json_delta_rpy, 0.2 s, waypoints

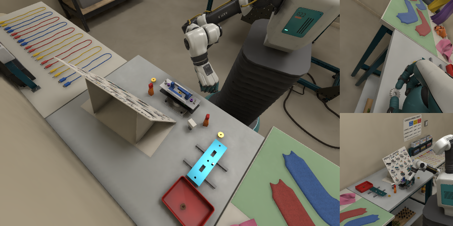R 405 -244 71, 0 0 -100, 44 90 0, 7, tips 18 31 107, 18 61 108, 6 45 64, -10 42 57, -22 41 52. Base. Camera 884 -203 630, -45 -21 -87, -44 90 2

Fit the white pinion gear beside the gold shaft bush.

{"arm": {"position": {"x": 15.3, "y": -21.3, "z": 23.3}, "rotation": {"roll": 0.4, "pitch": 0.4, "yaw": -10.0}, "grip": 0.00, "thumb": {"thumb_x": 0.4, "thumb_y": 2.1, "thumb_z": -1.8}, "index": {"index_x": 0.9, "index_y": -4.5, "index_z": -2.3}, "middle": {"middle_x": 0.0, "middle_y": 0.1, "middle_z": 0.0}, "ring": {"ring_x": -0.2, "ring_y": 0.2, "ring_z": -0.3}, "little": {"little_x": 0.7, "little_y": -0.8, "little_z": 0.6}}}
